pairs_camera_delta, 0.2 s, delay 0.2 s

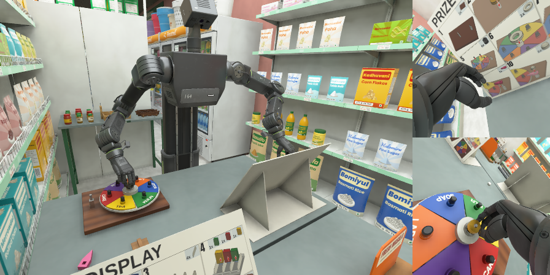R -311 188 839, -3 95 31, 78 22 -59, 1, tips 5 35 101, 20 53 106, 5 43 103, -8 35 48, -18 34 43. L 370 117 997, -3 95 32, -71 -25 66, 31, tips 13 -17 105, 20 -61 106, 6 -61 106, -9 -34 56, -18 -33 50. Base. Camera 540, 3 -95 -32

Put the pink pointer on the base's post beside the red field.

R: position x=+2 y=-2 z=+5 rotation rx=+0.8 ry=-22.8 rz=-7.4 grip=+37 thumb thumb_x=+8 thumb_y=-22 thumb_z=+3 index index_x=+0 index_y=+12 index_z=-1 middle middle_x=+1 middle_y=+21 middle_z=+3 ring ring_x=+0 ring_y=-1 ring_z=+5 little little_x=+0 little_y=-1 little_z=+4 | L: position x=+1 y=-1 z=+2 rotation rx=-0.2 ry=+0.0 rz=+0.0 grip=-1 thumb thumb_x=+1 thumb_y=+0 thumb_z=+0 middle middle_x=+0 middle_y=+0 middle_z=+0 ring ring_x=+0 ring_y=+0 ring_z=+0 little little_x=+0 little_y=+0 little_z=+0 | base forward=+0 left=+0 turn_left=+0.0
